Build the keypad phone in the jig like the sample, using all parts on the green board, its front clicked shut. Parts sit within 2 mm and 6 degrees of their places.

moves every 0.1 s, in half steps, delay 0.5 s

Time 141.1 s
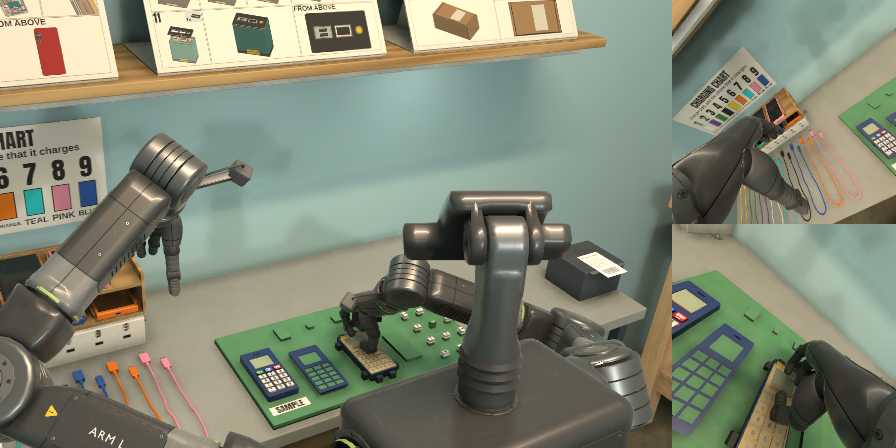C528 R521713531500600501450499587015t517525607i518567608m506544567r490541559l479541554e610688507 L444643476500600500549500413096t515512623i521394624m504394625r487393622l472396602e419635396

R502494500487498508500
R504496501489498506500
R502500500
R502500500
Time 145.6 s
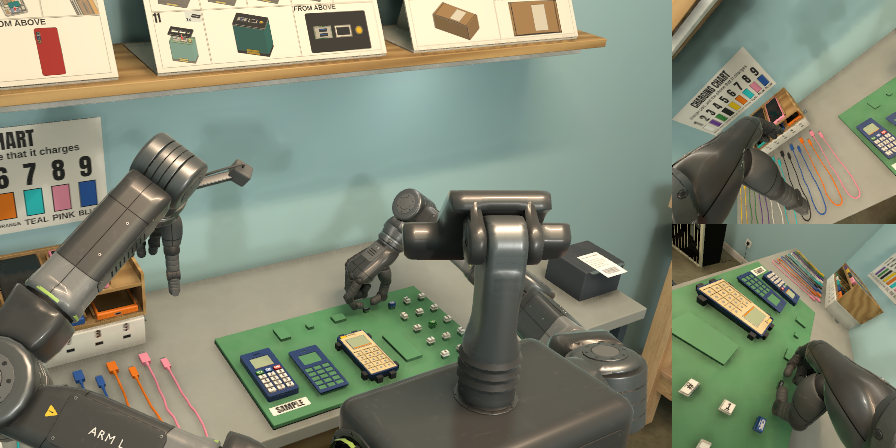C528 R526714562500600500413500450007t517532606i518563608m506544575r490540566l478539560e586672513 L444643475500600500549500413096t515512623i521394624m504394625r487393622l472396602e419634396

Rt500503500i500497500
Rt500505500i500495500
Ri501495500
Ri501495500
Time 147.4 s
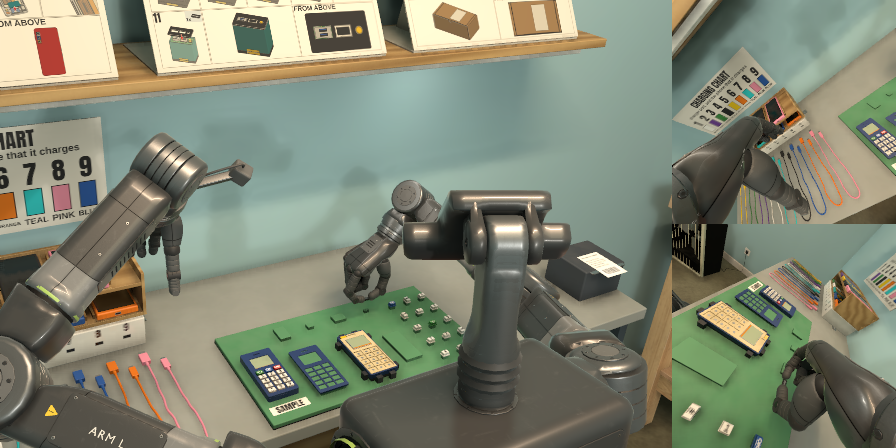C528 R524706555500600494413497450002t518533607i519558608m507544568r490540561l479540555e589672513 L444643475500600500549500413096t515512623i521394624m504394625r487393622l472396602e419634396

R499512490
hold
hold
hold
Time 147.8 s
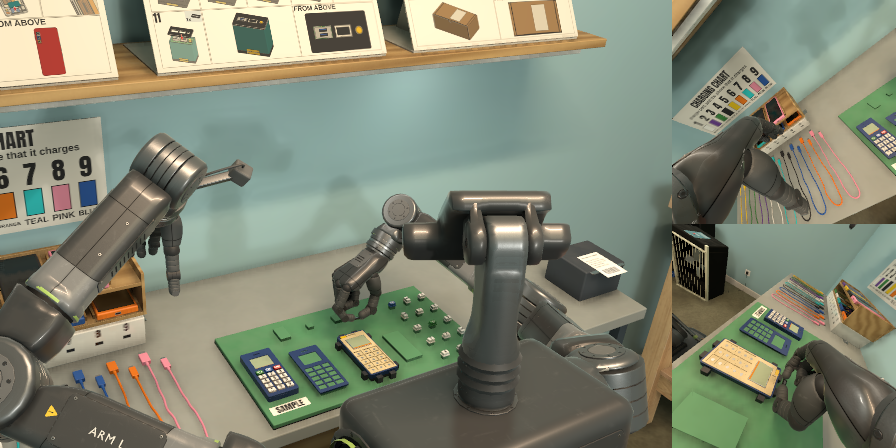C528 R519708538501598480413491451003t518533606i519558608m507544565r490541559l478541553e592680512 L444643475500600500549500413096t515512623i521394624m504394625r487393622l472396602e419635396

R502502500495504497500
R502506500493506495500
R500506500
hold
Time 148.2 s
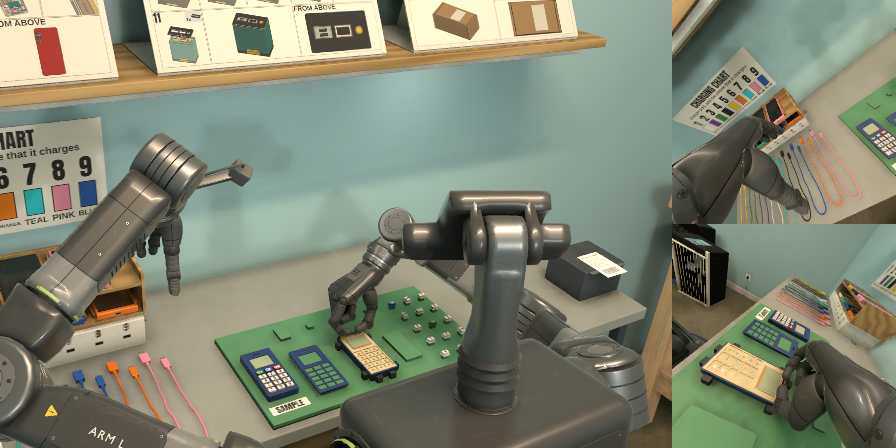C528 R518712535501597477413490451002t518533606i519558608m507544565r490542558l478542552e593683511 L444643476500600500549500413096t515512623i521394624m504394625r487393622l472396602e419635396

R502500500
hold
R502500500508500501500
R502500500515500504500
hold
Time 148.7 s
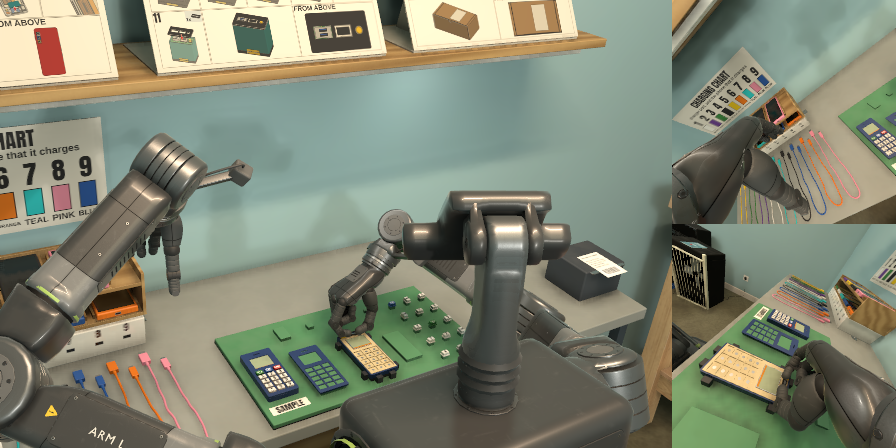C528 R518713535503596474412490454002t518534606i519558608m507544565r490542558l478542552e592683511 L444643476500600500549500413096t515512623i521394624m504394625r487393622l472396602e419635396

hold
hold
hold
R502498498
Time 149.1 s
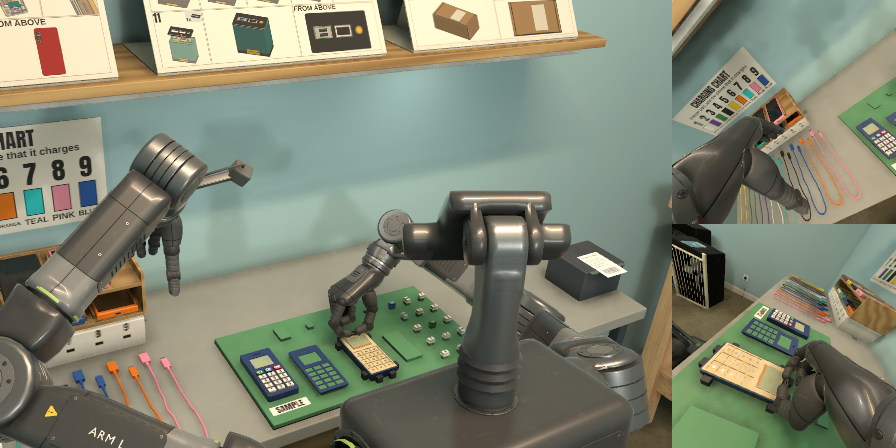C528 R518713535503597476412491454002t518534606i519558608m507544565r490542558l478542552e592683511 L444643475500600500549500413096t515512623i521394624m504394625r487393622l472396602e419635396

hold
hold
Rt500502500i500498499
Rt501500500i500499500
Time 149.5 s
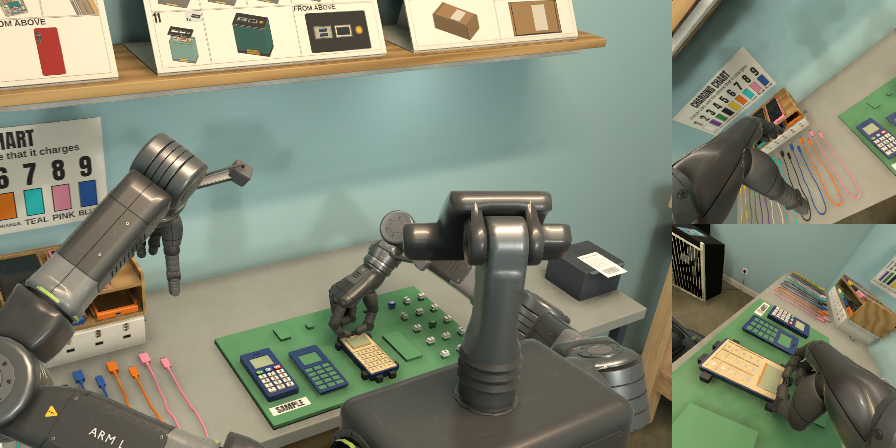C528 R518713535501598480412492453002t518534606i519558608m507544565r490542558l478542552e594683510 L444643475500600500549500413096t515512623i521394624m504394625r487393622l472396602e419635396

Rt500499500i500501500
Rt500497501i500503500
hold
Rt500497501
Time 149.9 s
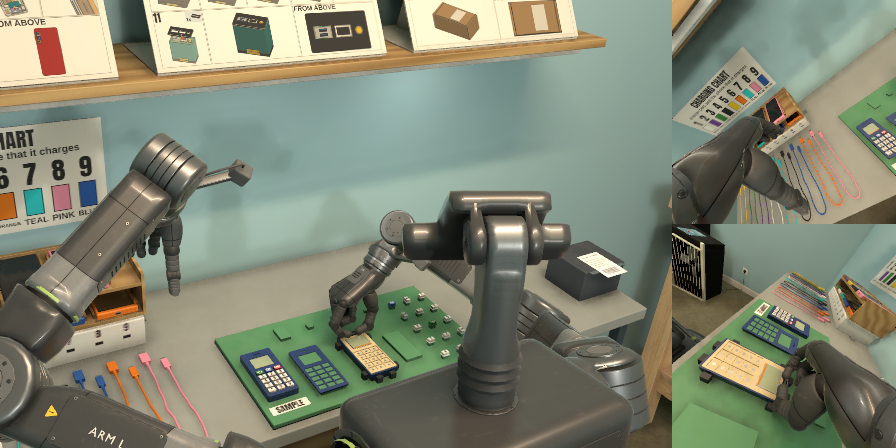C528 R518713535501598480412492453002t518534606i519558608m507544565r490542558l478542552e594683510 L444644476500600500549500413096t515512623i521394624m504394625r487393622l472396602e419635396

R502492500t500498500i500501500
R502484500
R509472505502510500500i500501500m500500502r500500502l500500502
R522466513504528497500t499501500m500499505r500499504l500498503
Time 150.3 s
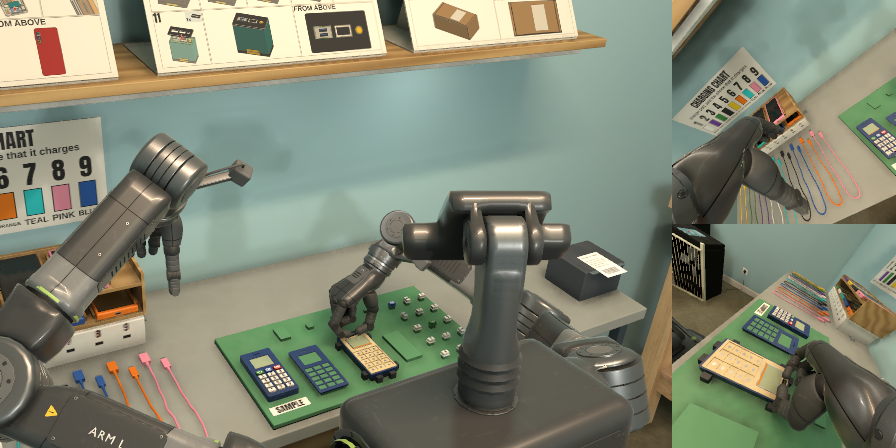C528 R518713535501598480412492453003t518533606i519560608m507544565r490542558l478542552e594683510 L444643475500600500549500413096t515512623i521394624m504394625r487393622l472396602e419635396

R542470526505550495500i499501500m500500506l500499502
R560478540507574493500m500500506r500500504l501498503
R572486548509588493500m500500504r500501503l501499503e611492482
R574492552511592492500r500500502
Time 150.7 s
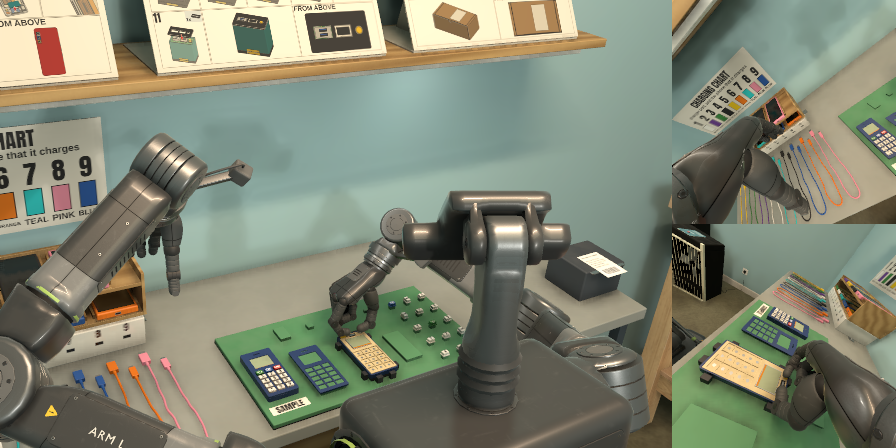C528 R518712536501598480412492453006t518531606i519561608m507544565r490542558l478542552e594683511 L444643476500600500549500413096t515512623i521394624m504394625r487393622l472396602e419635396

R572498552509594493500m500500502r500500502l500500502
R570498549509592493500l500500502
R570500551509592493500r500499501
R570506551509592493500r500499501
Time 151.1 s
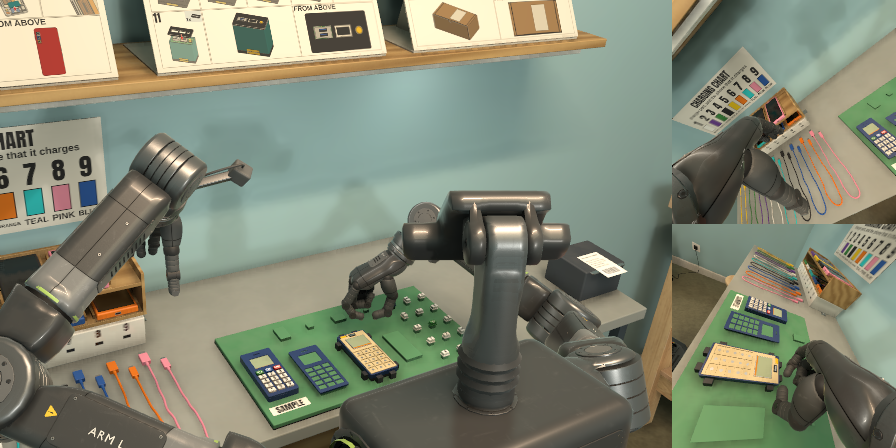C528 R527707542499599485400497491005t518532606i518562608m507543572r490541563l479540556e607682510 L444643475500600500549500413096t515512623i521394624m504394625r487393622l472396602e419635396

R561518544509582493500
R547532532507564493500
R529532518503538495500
R511516507502516498500
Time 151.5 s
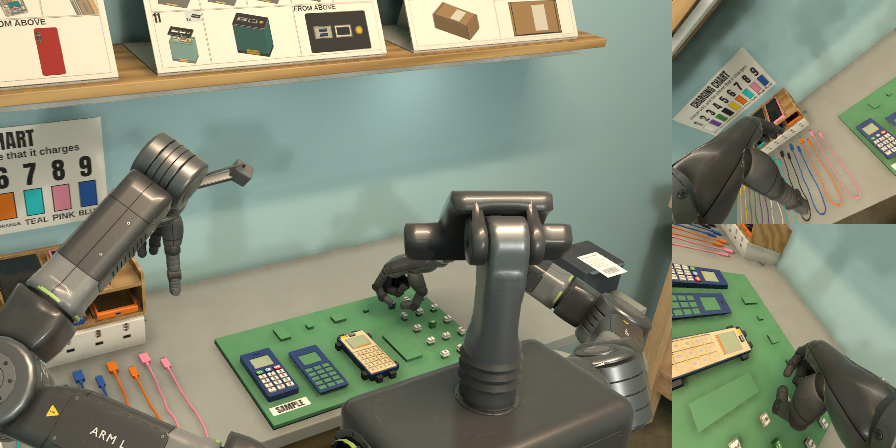C528 R542706553497600493415501553005t518532606i518562608m507543574r490541565l479539559e626680505 L444643476500600500549500413096t515512623i521394624m504394625r487393622l472396602e419635396

hold
hold
R500498498
hold
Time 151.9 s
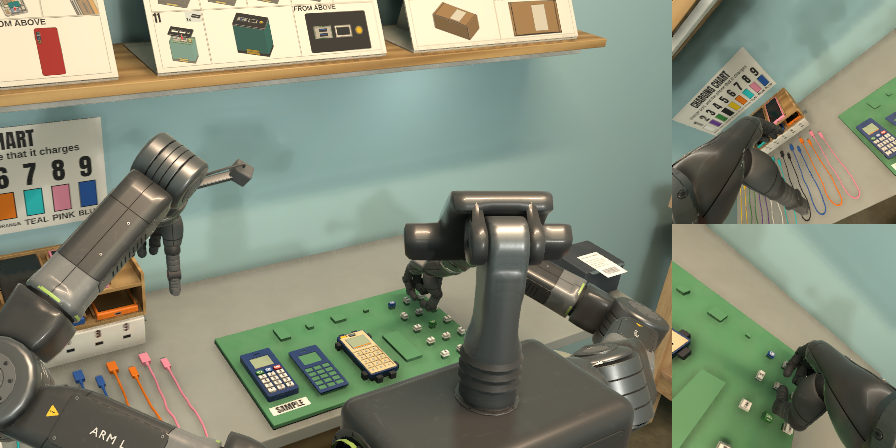C528 R553711562499600499453500588005t518532606i518562608m507543574r490540566l479539559e632679502 L444643476500600500549500413096t515512623i521394624m504394625r487393622l472396602e419635396

hold
R497500496i500499499
R493502497t501503499i501496498m500500499r500500499l500500499
R493506497t500502501i500498500m499500500r499500500l500500501
R498508498t500502500i500498500l501500500
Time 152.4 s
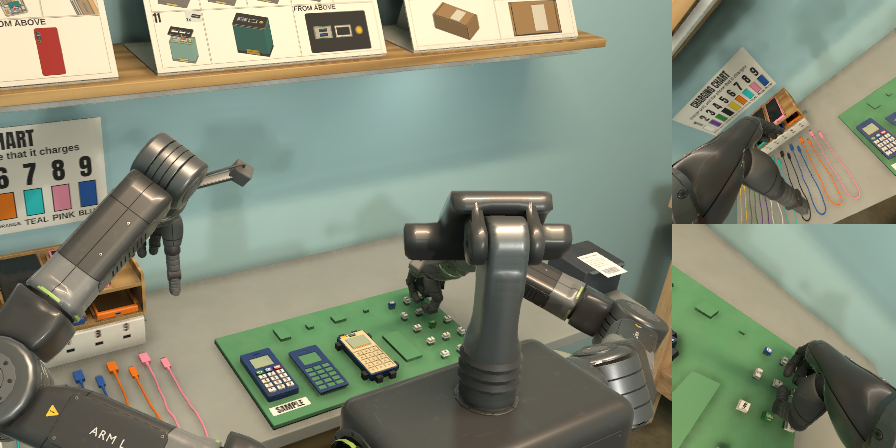C528 R554712563500600500456500590005t518532606i518562608m507543574r490540566l479539559e632680502 L444643476500600500549500413096t515512623i521394624m504394625r487393622l472396602e419635396

R502510498t500505498i501495498m500500498r500501498l500500498
R502508498t500499500i500499500m500501500r500500501l501500500
Rt500502499i500497499m500500499r500500499l500500499
Rt501504498i501495498m500500497r500500497l500500498
Rt500498502i500501501m500500501r500500501l500500501
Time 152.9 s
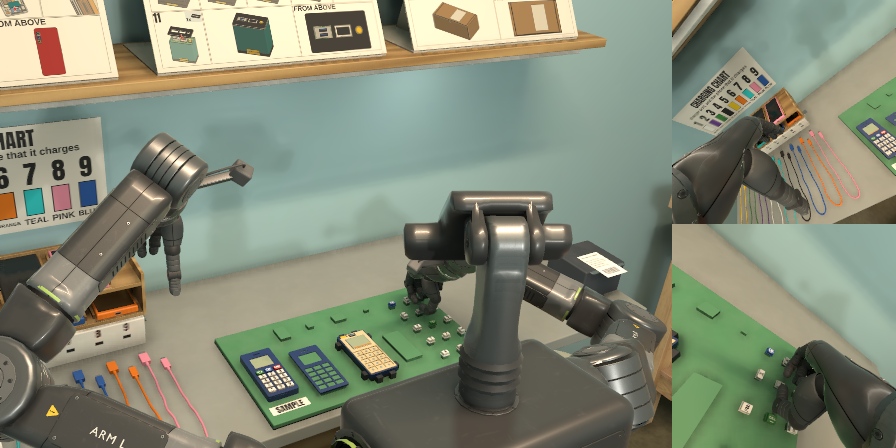C528 R553713562500600500456500590002t518534606i518560607m506543574r490540565l479539559e631680502 L444643476500600500549500413096t515512623i521394624m504394625r487393622l472396602e419635396

hold
Rt499494504i499505503m500500502r500500502l500500502
Rt500497502i500500501m500500501r500500501
Rt500500501i500497499m500500499r500500498l500500498
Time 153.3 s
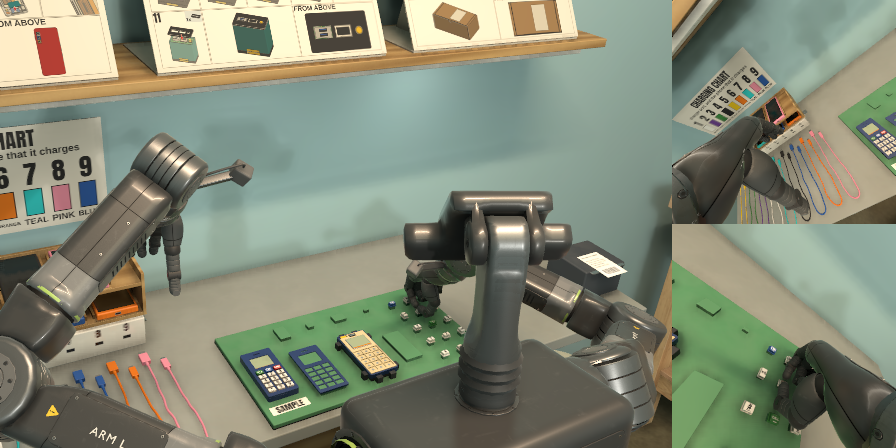C528 R553715562500600500456500590000t518537605i518558607m506544573r490540565l479539559e632681502 L444643476500600500549500413096t515512623i521394624m504394625r487393622l472396602e419635396

Rt500501500m500500497r500500497l501500497
hold
Rm500500497r500500497l501501497
Ri500499500m500500497
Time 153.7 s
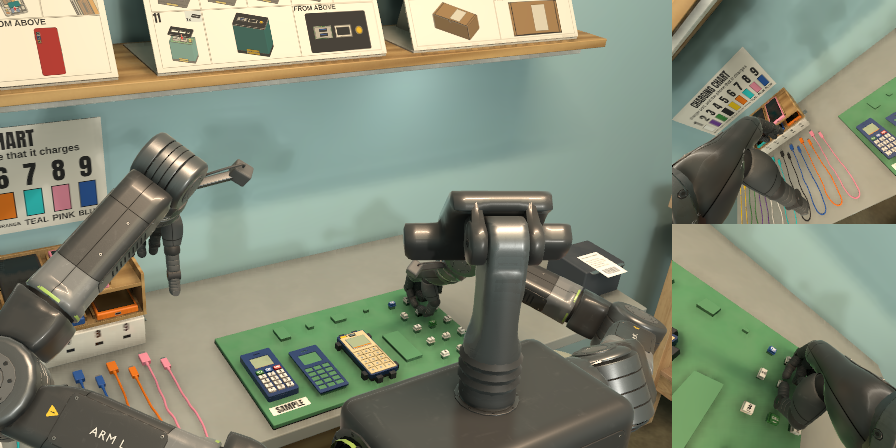C528 R553715562500600500456500590000t518537605i519559608m506543574r490540566l479539559e631681502 L444643476500600500549500413096t515512623i521394624m504394625r487393622l472396602e419635396

Rt500500501r500501498
Rr500501498
R500496498t500501501i500499500m500500499l500500499
R500488498r500501499
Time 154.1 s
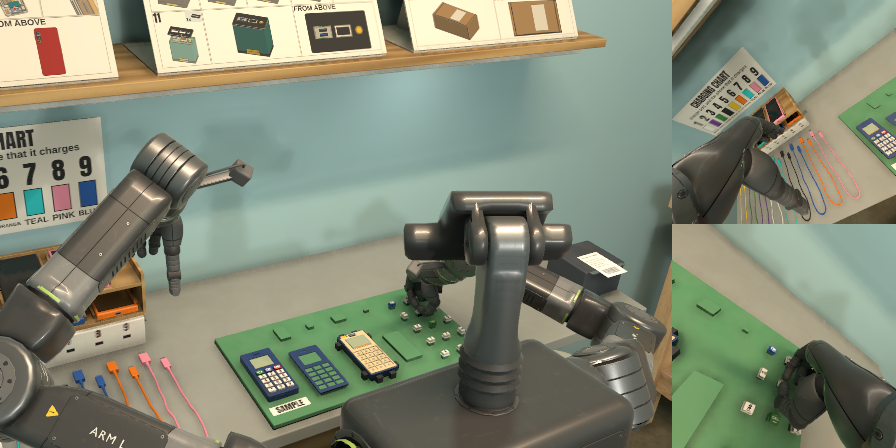C528 R553715562500600500456500590000t518538604i519556607m506543571r490540563l479539557e631681502 L444643476500600500549500413096t515512623i521394624m504394625r487393622l472396602e419635396

R494472487500500498500
R485456468t500499501i500502501m500500506r500499505l500499505
R471454441497500494500
R505508507500500500500
Rr500500502
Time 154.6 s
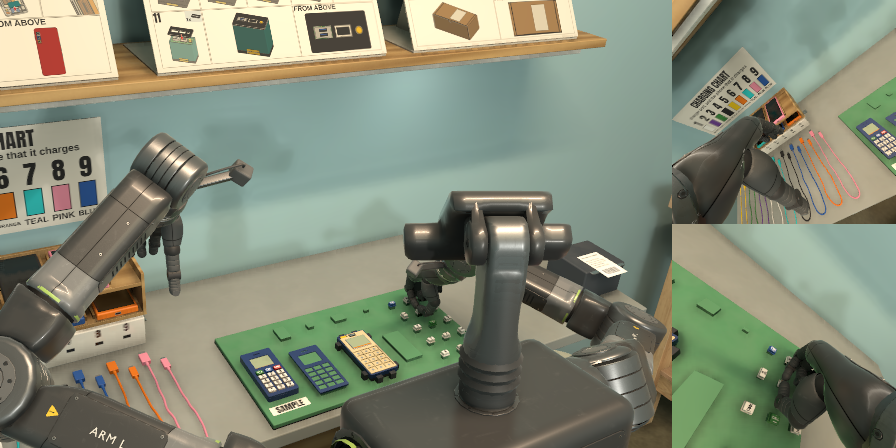C528 R553715562500600500456500590000t518539605i519555607m506543568r490541560l479540555e631681502 L444643476500600500549500413096t515512623i521394624m504394625r487393622l472396602e419635396

Rm500500501
hold
hold
R504500501t499497500i499502500
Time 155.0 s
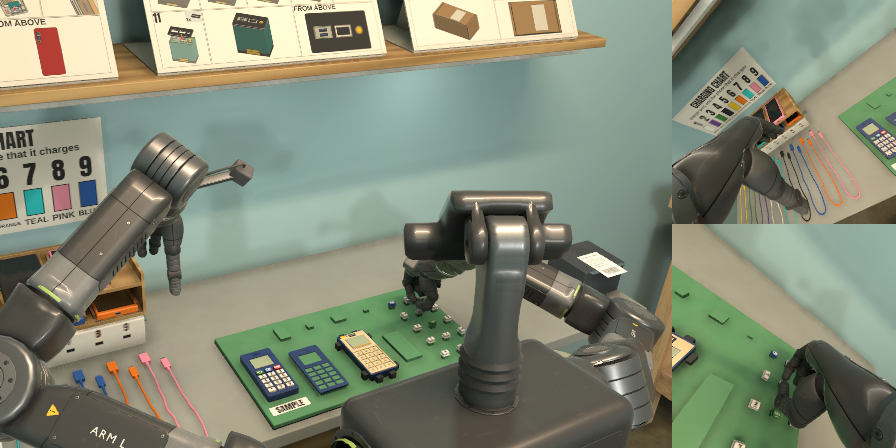C528 R551708557502600499456501590000t518538606i519556608m506543572r490540564l479539558e630680503 L444643476500600500549500413096t515512623i521394624m504394625r487393622l472396602e419635396

R507500505502500502500
R509502507t500497500
R507500503i500501500
R504498501
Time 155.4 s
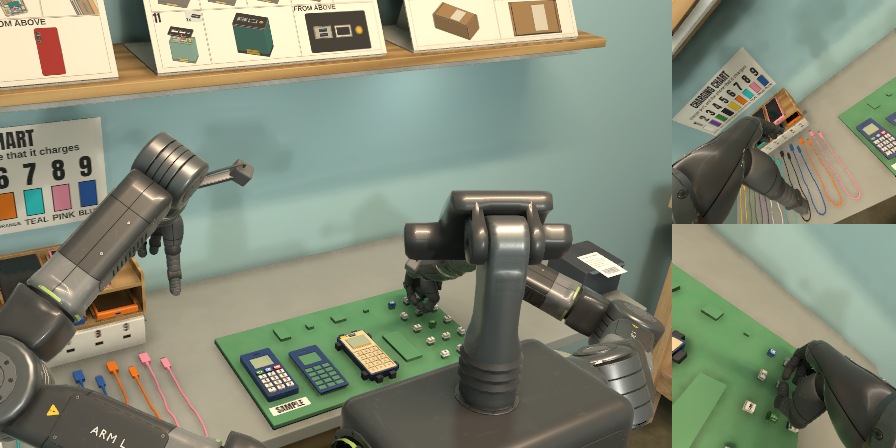C528 R553712561501600499456501590000t518538606i519557608m506543574r490540566l479539559e631680502 L444643476500600500549500413096t515512623i521394624m504394625r487393622l472396602e419635396

hold
hold
hold
hold
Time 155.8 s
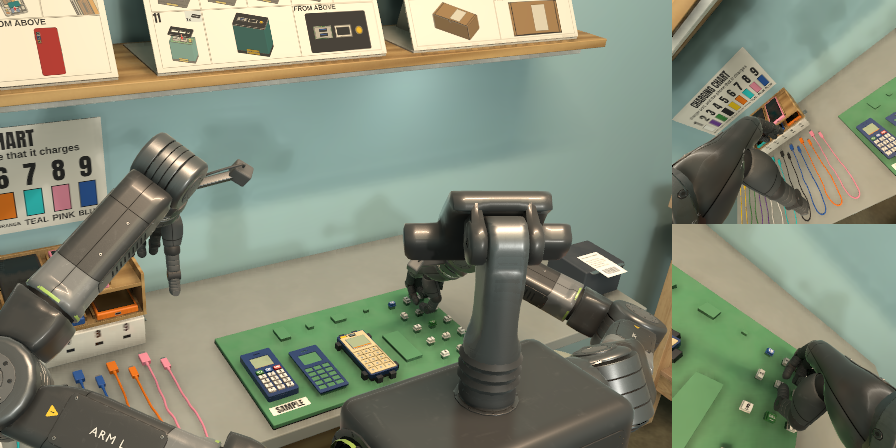C528 R553712562500600500456500590001t517535606i518559608m506543574r490540566l479539559e632681502 L444643476500600500549500413096t515512623i521394624m504394625r487393622l472396602e419635396

R497504496
R493512495
R493514495
R498510498
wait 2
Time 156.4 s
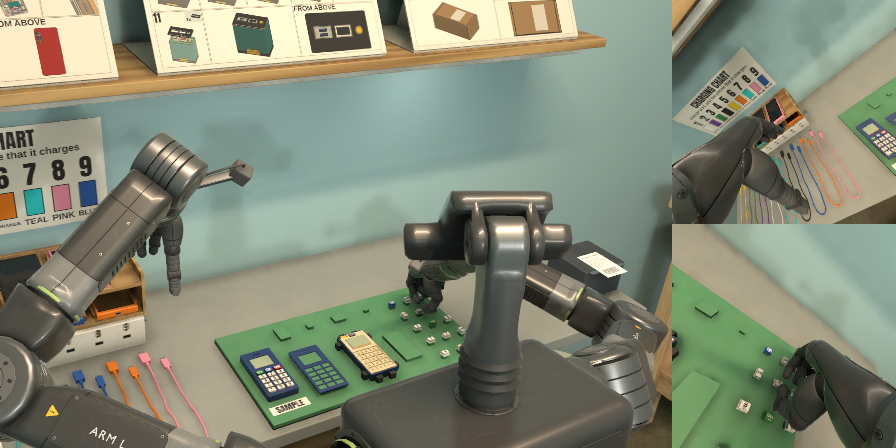C528 R554712562500600500456500590001t518535606i518559608m506543574r490540566l479539559e632680502 L444643476500600500549500413096t515512623i521394624m504394625r487393622l472396602e419635396

hold
hold
hold
Rt500501500i500499500
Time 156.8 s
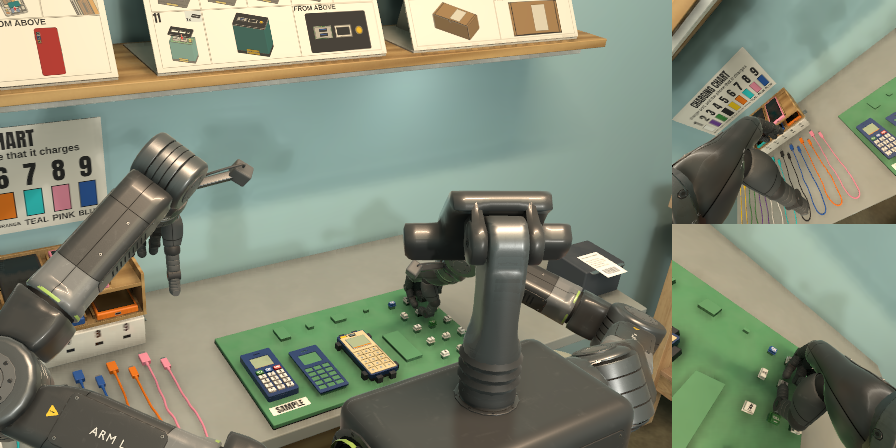C528 R553715562500600500456500590001t518535606i518559608m506543574r490540566l479539559e631682501 L444643476500600500549500413096t515512623i521394624m504394625r487393622l472396602e419635396

Rt500503499i500497499m500500498r500500499l500500499
Rt500501500i500499500m499500500r500500501l501500500
Rt500502499i500498499m500500499r500500499l500500499
Rm500500497r500500497l500500498
Rl500500497
Rm500500497r500500497
Rt500502500i500498499m500500497r500501498l501501498
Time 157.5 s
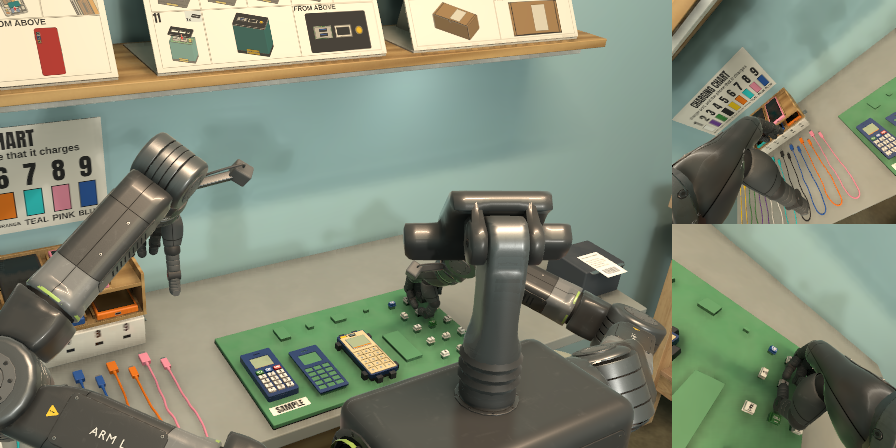C528 R553715562500600500456500590000t518536606i518557608m506543573r490540565l478539559e631682501 L444643476500600500549500413096t515512623i521394624m504394625r487393622l472396602e419635396

Rr500501498
Rl500501498
R502494498
R502486498m500501499r499501499
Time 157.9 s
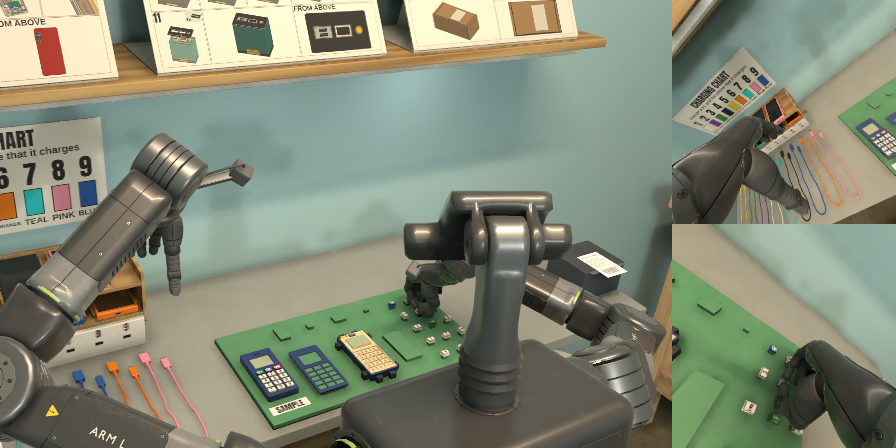C528 R553715562500600500456500590000t518537605i518557607m506543570r490540563l478539557e631682501 L444643476500600500549500413096t515512623i521394624m504394625r487393622l472396602e419635396

R494472489t500502499
R483456468498500498500
R469456442497500494500
R458466417495500491500
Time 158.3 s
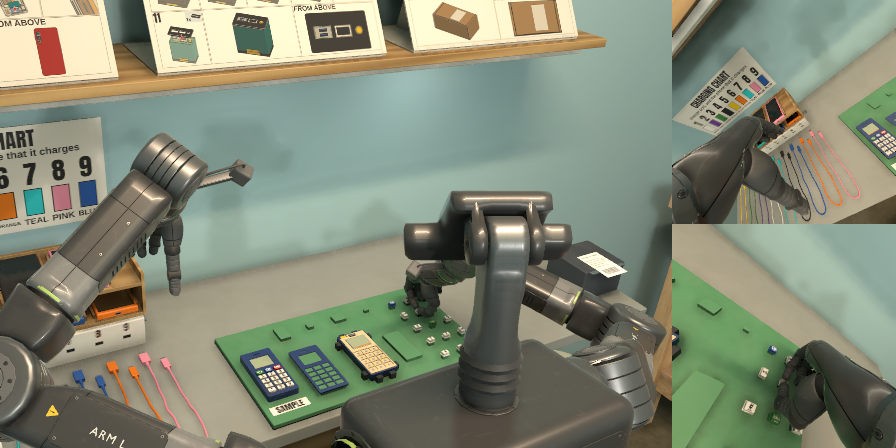C528 R553715562500600500456500590000t518537606i518557607m506543568r490541561l479540555e631682501 L444643476500600500549500413096t515512623i521394624m504394625r487393622l472396602e419635396

R450482404494500489500
R449490400494500489500e454504519
R447498398494500489500e448506519
R447498398494500489500
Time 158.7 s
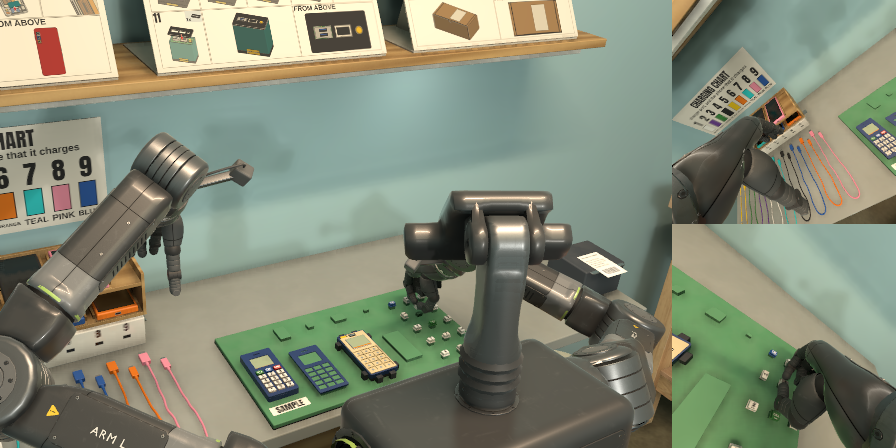C528 R551709558501600500456501590000t518537606i519557607m506544567r490542560l478540554e631680502 L444643476500600500549500413096t515512623i521394624m504394625r487393622l472396602e419635396

R447500398492500489500
R449504396493500491500e428494520
R455514407495500491500e440478521
R468522432497500492500e458474516
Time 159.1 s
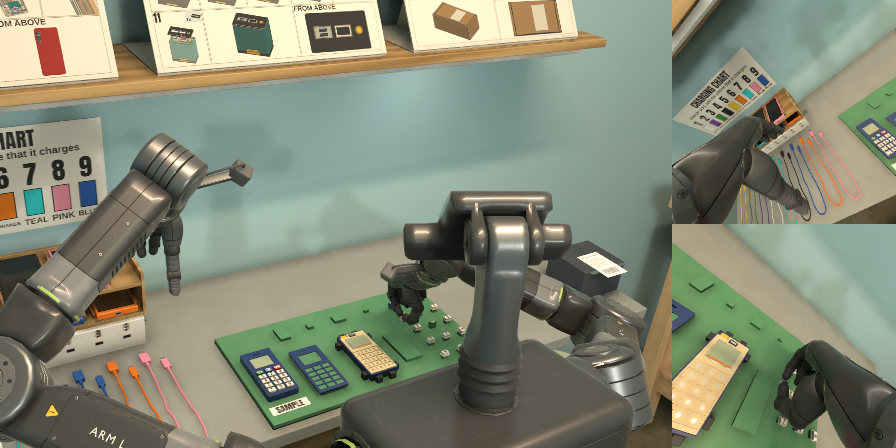C528 R542706539508600496457507590000t518537606i519557607m506544567r490542560l478540554e624681505 L444643476500600500549500413096t515512623i521394624m504394625r487393622l472396602e419635396

R482522460e475486508
R494514483498500498500e490496503
hold
R502498500498500500500
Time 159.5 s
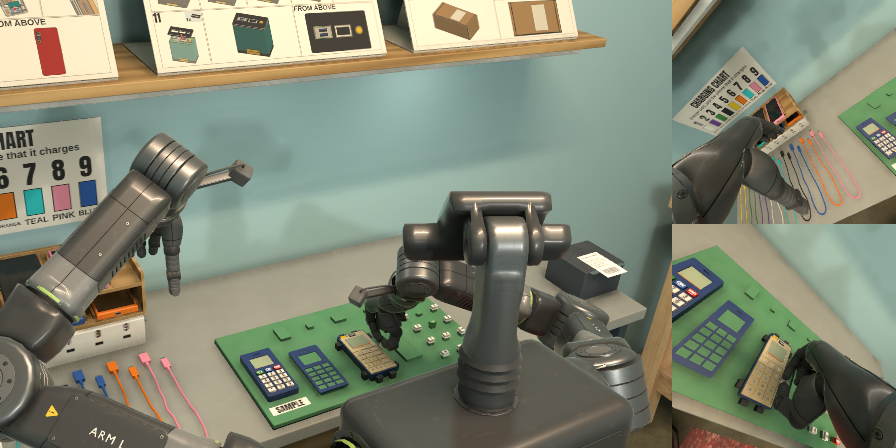C528 R531707519515599492457513589000t518537606i519557607m506544567r490542560l478540554e611682509 L444644476500600500549500413096t515512623i521394624m504394625r487393622l472396602e419635396

hold
hold
hold
R500502500490502503500e508490501
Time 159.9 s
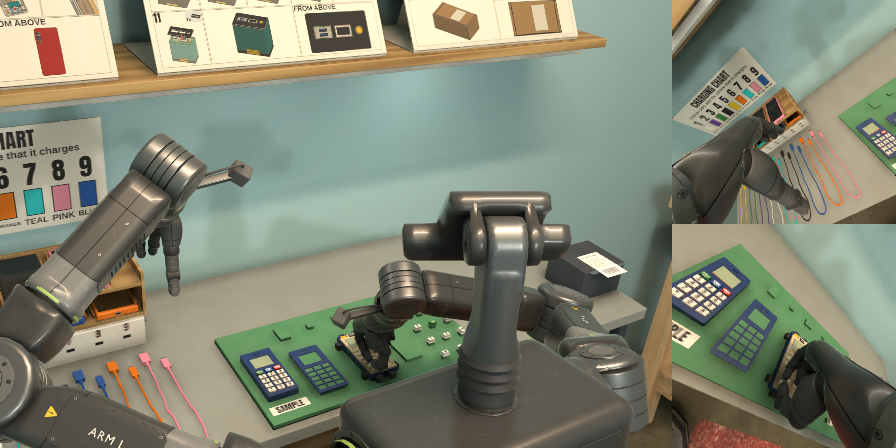C528 R528711512518598491458516589000t518537606i519557607m506544567r490542560l478540554e604679511 L444644475500600500549500413096t515512623i521394624m504394625r487393622l472396602e419635396

R500506500482504505500e514482502
R502506500484504502500
R502504498
R500502498
hold
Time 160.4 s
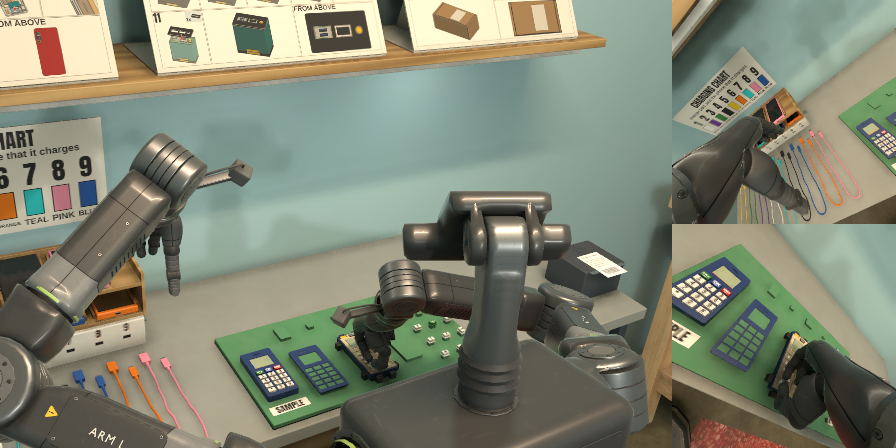C528 R528711512518598491458516589000t518537606i519557607m506544567r490542560l478540554e604679511 L444643475500600500549500413096t515512623i521394624m504394625r487393622l472396602e419635396

R500498498500500502500
R502498498499500504500
hold
R502498500t501503498i500499500
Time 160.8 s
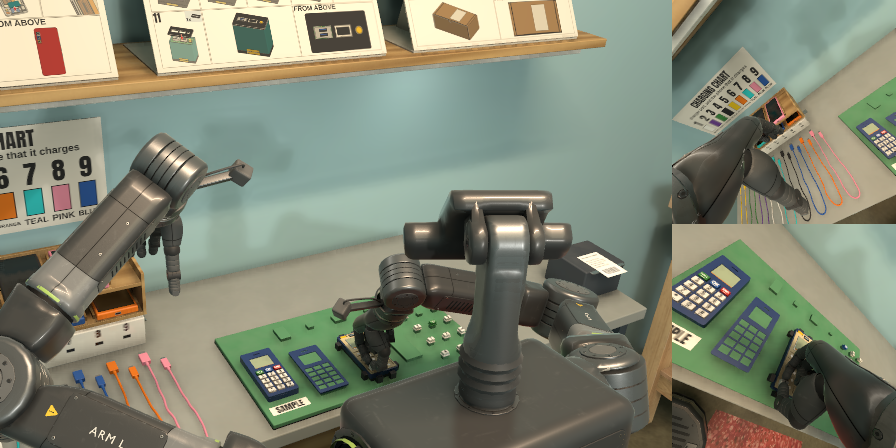C528 R528712511516597481459524588000t518537606i519557607m506544567r490542560l478540554e606677512 L444643476500600500549500413096t515512623i521394624m504394625r487393622l472396602e419634396

hold
hold
hold
Rt500501500
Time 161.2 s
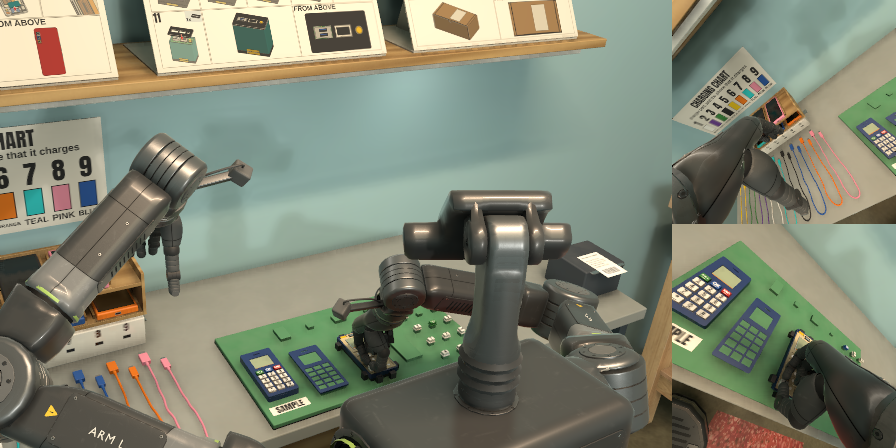C528 R527712511515597481459523588000t518537606i519557607m506544567r490542560l478540554e607677511 L444644475500600500549500413096t515512623i521394624m504394625r487393622l472396602e419634396

Rt500499501i500501500
R500498500t500497501i500502500m500500501r500500501l500500501
R499496504t500498500
R497496505
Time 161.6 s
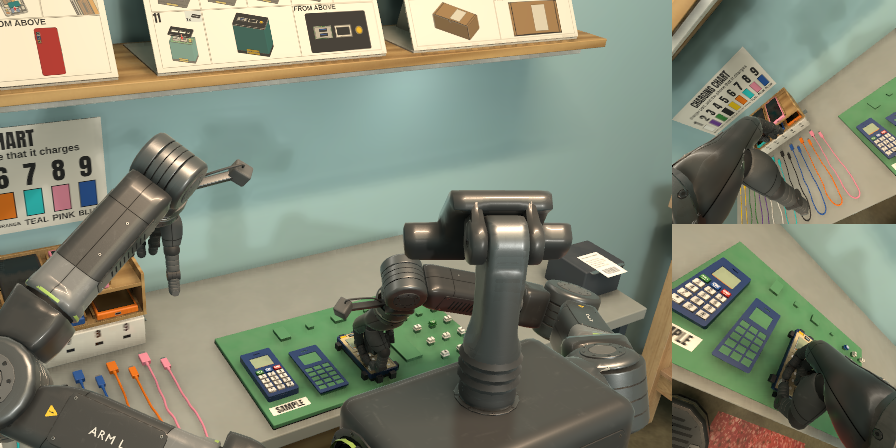C528 R527712511514597481459524588000t518537605i518557608m506544567r490542560l478540554e607677511 L444643475500600500549500413096t515512623i521394624m504394625r487393622l472396602e419634396

R498498502m500500501
Rt500499500m500499503r500500502l500500502
R502498500m500499505
R502492500t500499501r500500502
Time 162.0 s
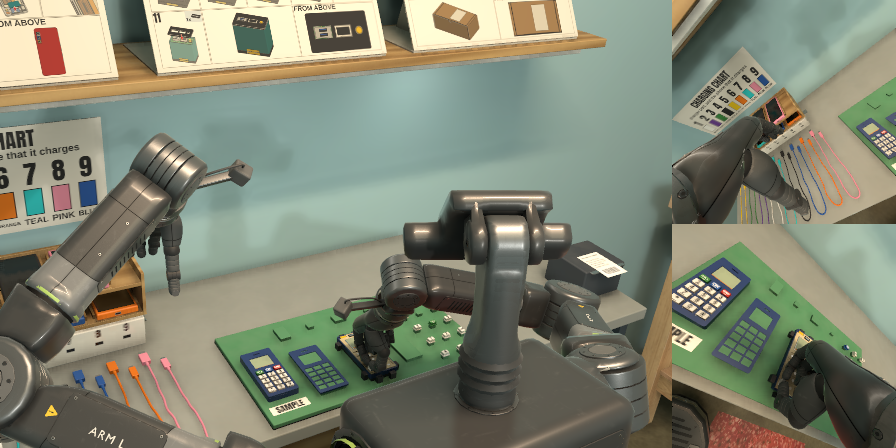C528 R527712511514597481459524588000t518537606i519557608m507544567r490542560l478540554e607677511 L444643475500600500549500413096t515512623i521394624m504394625r487393622l472396602e419634396

R502482500r500500502l501500502
R510474503500490502500m500500502r500500502
R526474510501474504500
R549478521501450508500r500499501l500499501
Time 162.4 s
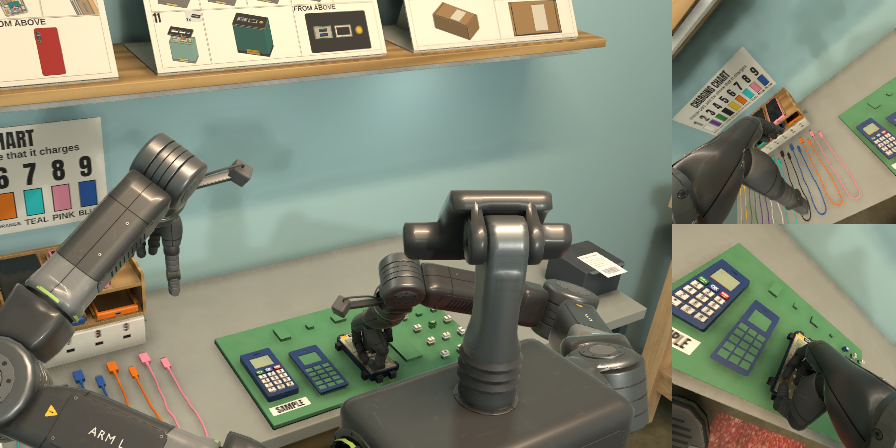C528 R527712512514597481459524588001t518536605i518559608m507544569r490542561l478540555e606677511 L444644476500600500549500413096t515512623i521394624m504394625r487393622l472396602e419634396

R571484530502428512500r500499501
R586488536502416516500
R588494538502412516500r500499501l501500501
R584496539500414516500
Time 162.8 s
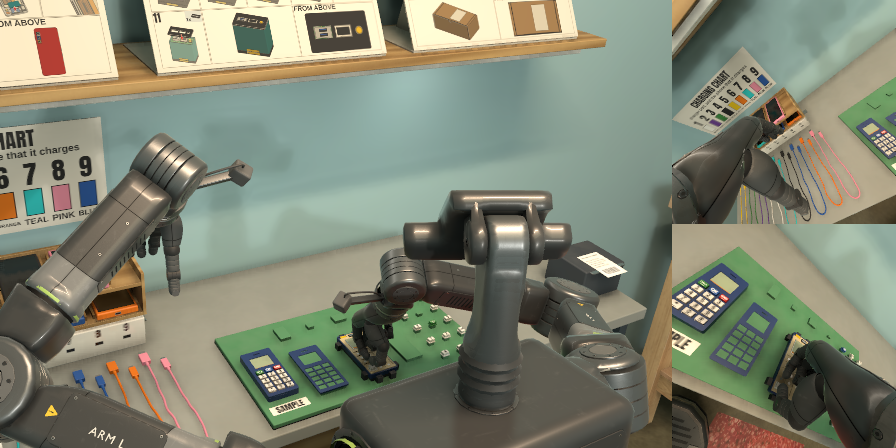C528 R527710512514597481457523587001t518535606i518559608m507543573r490542564l478540558e607676512 L444643475500600500549500413096t515512623i521394624m504394625r487393622l472396602e419634396

R582498539500416516500
R580500539502416516500
R582504539502414516500
R580512537502416514500
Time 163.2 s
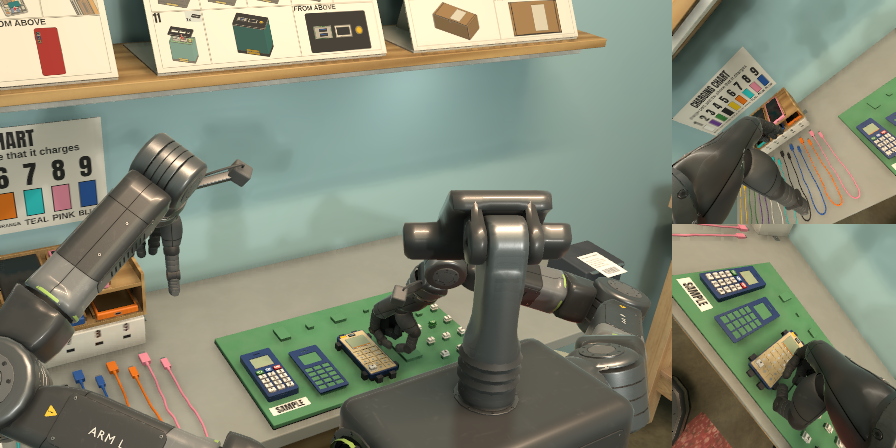C528 R539706518514598489422518560001t518535606i518559608m507543574r490541565l478539559e629672506 L444643475500600500549500413096t515512623i521394624m504394625r487393622l472396602e419634396

R564526527502432512500
R543534518501454508500
R521524507501476504500
hold
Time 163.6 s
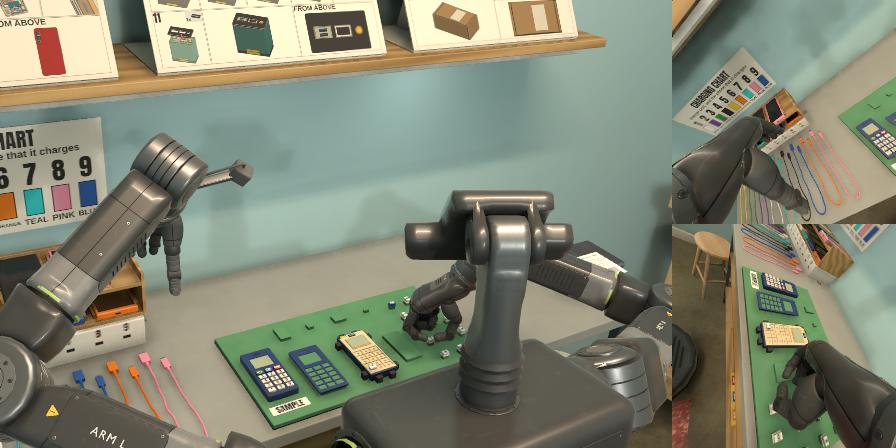C528 R556706527508600496401508506001t518535607i518559608m507543574r490540566l479539560e645668496 L444643476500600500549500413096t515512623i521394624m504394625r487393622l472396602e419634396

hold
hold
hold
R500500498e502492502
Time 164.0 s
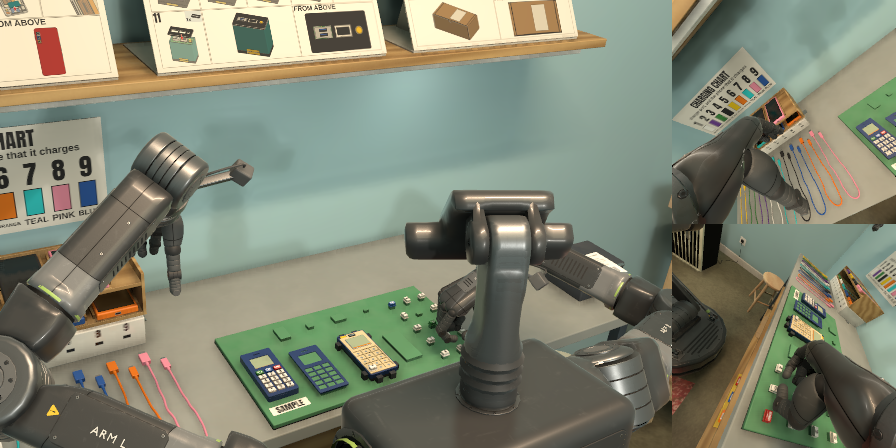C528 R569711533500600499408500460001t518535607i518559608m507543574r490540566l479539560e646670495 L444643476500600500549500413096t515512623i521394624m504394625r487393622l472396602e419634396

R499504494
R501508492
R501510492
R501510496
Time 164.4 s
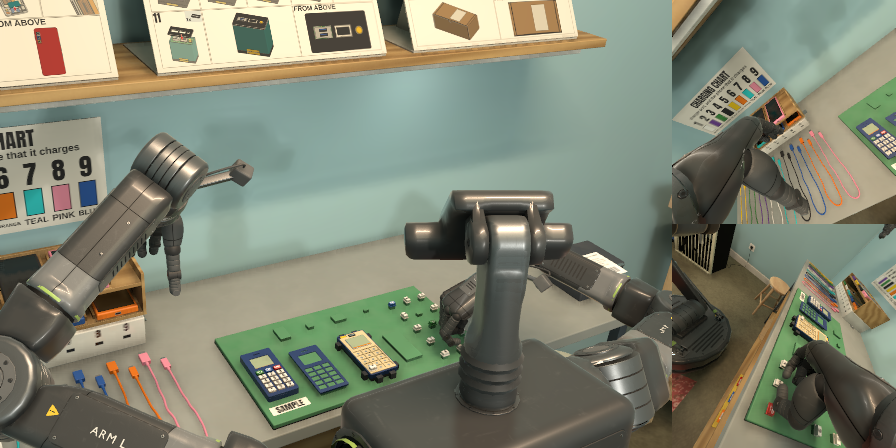C528 R570712533499600499410499456001t518535607i518559608m507543574r490540566l479539560e646670495 L444643476500600500549500413096t515512623i521394624m504394625r487393622l472396602e419634396

hold
hold
hold
hold
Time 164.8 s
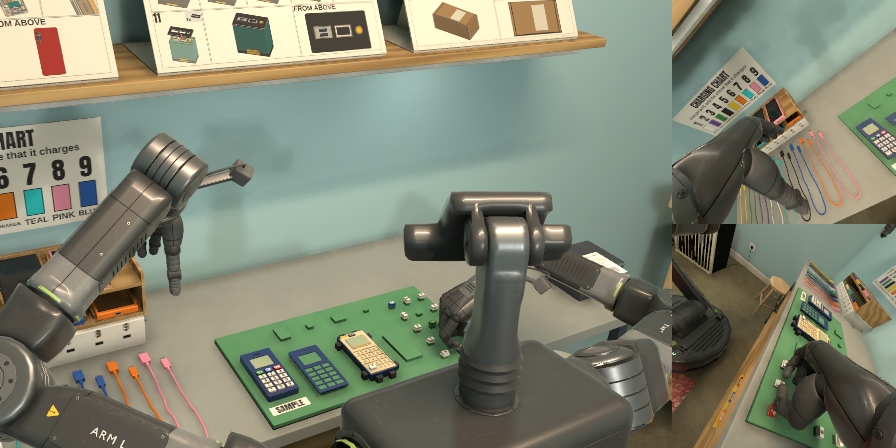C528 R570714533500600499410499456001t518535607i518559608m507543574r490540566l479539560e646669495 L444643476500600500549500413096t515512623i521394624m504394625r487393622l472396602e419635397

Rt500502499i500497499m500500499r500500499l500500499
Rm500500497r500500497l500500497
Rt500502499
Rt500502499m500500497r500500497
Rm500500497r500500497l500500498
Rr500501498l500501498
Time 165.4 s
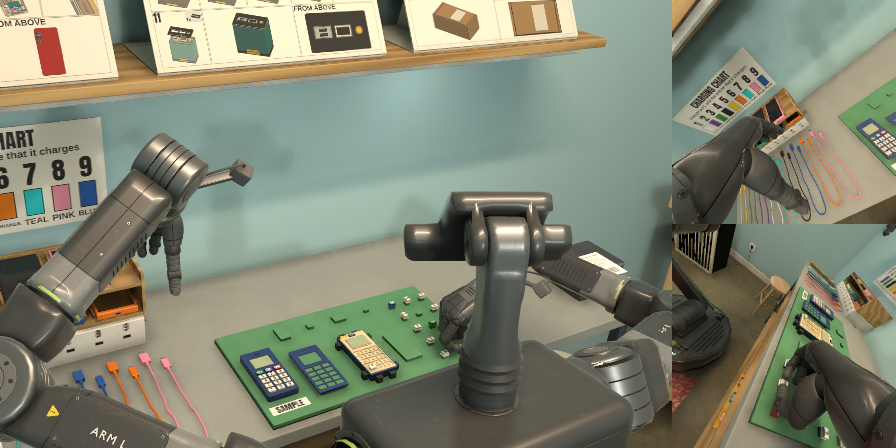C528 R570715533499600499410499457001t518535606i518559608m507543574r490540566l479539560e647670495 L444643476500600500549500413096t515512623i521394624m504394625r487393622l472396602e419635397

Ri500498499m500501498r500501498
R500494498m500501498l501501499
R500486498r500501499
R493472495502508498500
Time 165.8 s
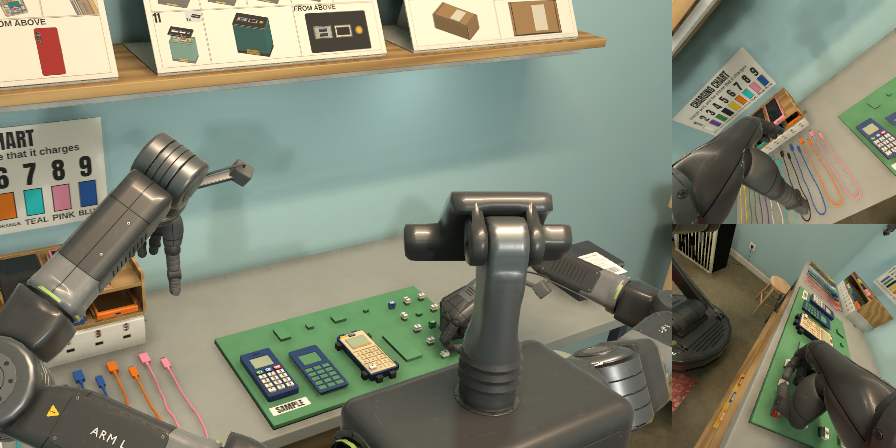C528 R570715533500600499410499457000t518536606i519557607m507543571r490540563l479539557e647670495 L444643476500600500549500413096t515512623i521394624m504394625r487393622l472396602e419635397

R478460487501524496500
R458458478503546493500
R441466470503568492500
R430480463503578490500
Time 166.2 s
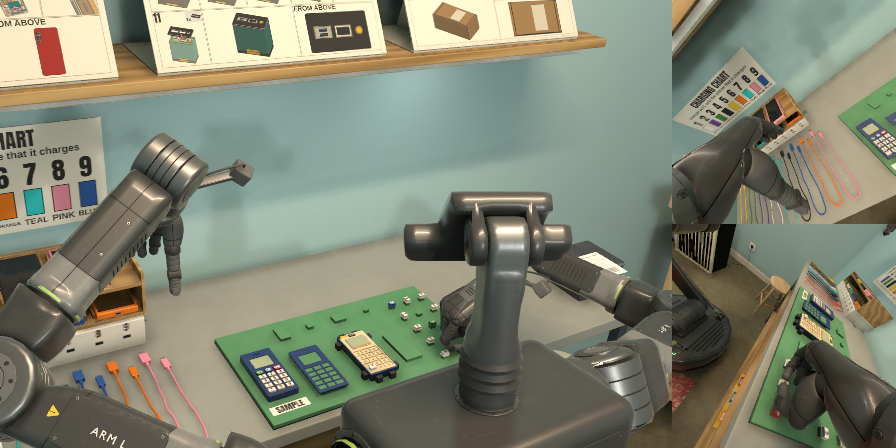C528 R570715533500600499410499457000t518536606i519557607m507544568r490541560l479541555e647670495 L444643476500600500549500413096t515512623i521394624m504394625r487393622l472396602e419635397

R426490462503582490500
R426496462505582489500
R424498464505586489500
R424498464505588489500
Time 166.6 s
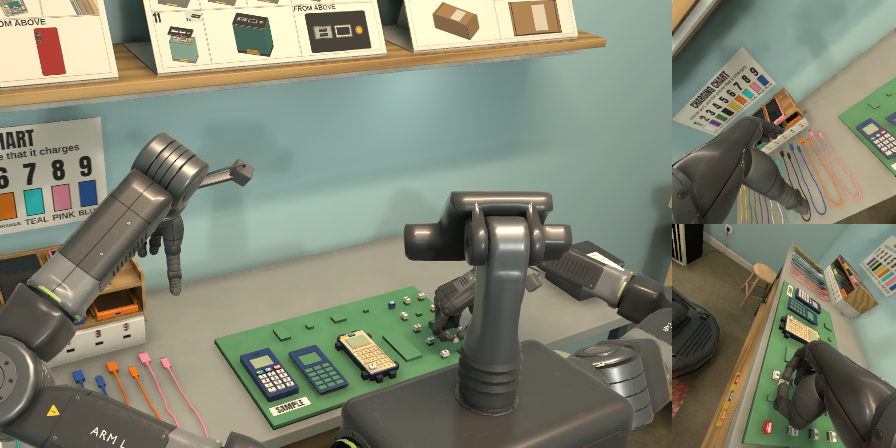C528 R565708530503600501403504478000t518536606i519557607m507544567r490541560l479541555e648668494 L444643476500600500549500413096t515512623i521394624m504394625r487393622l472396602e419635397

R422500465505590489500
R424506464505588489500
R439516470505572491500e376522538
R459524480503550493500
